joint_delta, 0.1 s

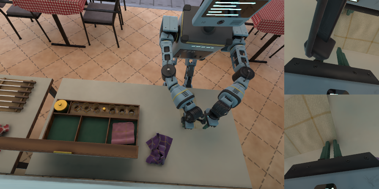R joints 108 3 -77 38 74 -88 -56, 668 -89 15, -1 2 -100, 100 -1 -1, 12. L joints 116 3 -89 48 83 -79 -45, 677 31 68, 16 -7 -98, -99 0 -16, 35. Torso joints 371. Base. Camera 1031 -432 1022, -50 3 -86, -5 100 6

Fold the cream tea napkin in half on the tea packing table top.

R498499500498499502499500 B500500500
